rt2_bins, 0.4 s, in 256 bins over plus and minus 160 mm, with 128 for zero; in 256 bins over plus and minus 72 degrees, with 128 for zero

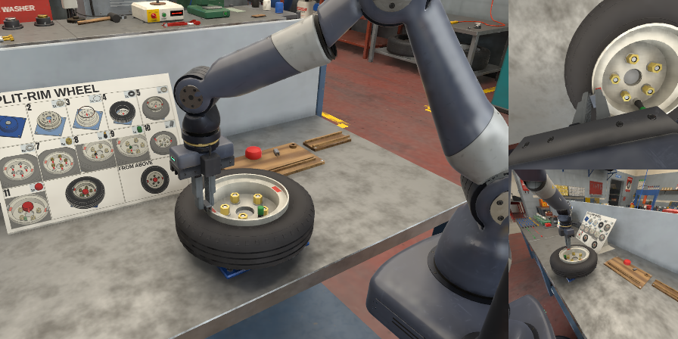R 435 345 117, 0 0 -100, -3 -100 0, 11. Base. Camera -202 661 573, 73 -49 -48, -55 -83 2

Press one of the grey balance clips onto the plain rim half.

0 128 127 118 128 128 128 254 128 128 128
